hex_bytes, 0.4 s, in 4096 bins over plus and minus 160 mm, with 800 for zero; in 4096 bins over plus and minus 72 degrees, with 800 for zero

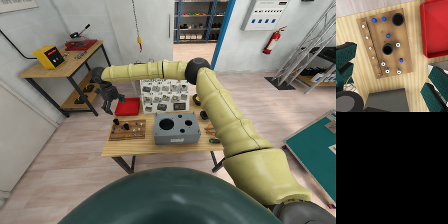R -344 533 523, 0 100 0, 41 0 91, 112. Base. Head -5 48. Camera 773, 0 74 67, 100 0 0

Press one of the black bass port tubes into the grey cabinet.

7FE7FC82E800800800002800800800800800
